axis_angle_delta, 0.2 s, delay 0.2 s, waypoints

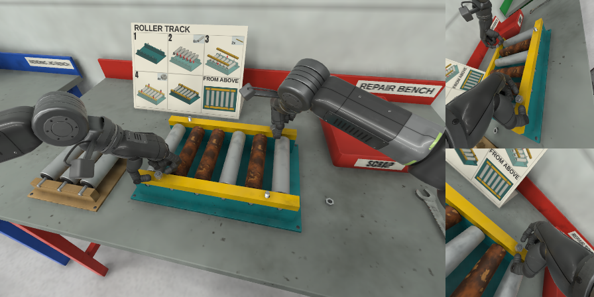R 635 -22 69, 0 0 -100, 99 11 0, 17, tips 17 24 106, 17 70 107, 6 43 74, -10 40 66, -21 39 59. L 420 237 68, 0 1 -100, -59 81 1, 18, tips 17 -24 106, 17 -69 108, 7 -44 74, -10 -41 66, -21 -39 59. Base. Camera 162 19 456, 69 16 -71, 20 -98 -3

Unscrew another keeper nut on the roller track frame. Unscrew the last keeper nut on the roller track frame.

right position: -0.2 0.0 0.0; rotation: 0.00 0.01 -1.00 36.5; gripper: 1.8; thumb: 0.0 0.0 0.1; index: 0.0 0.0 0.0; middle: 0.0 0.0 0.0; ring: 0.0 0.0 0.0; little: 0.0 0.0 0.0
left position: 0.0 -0.2 0.0; rotation: -0.01 -0.01 -1.00 36.4; gripper: 1.8; thumb: 0.0 0.0 0.1; index: 0.0 0.0 0.0; middle: 0.0 0.0 -0.1; ring: 0.0 0.0 -0.1; little: 0.0 0.1 0.1
base: 0.0 0.0 0.0
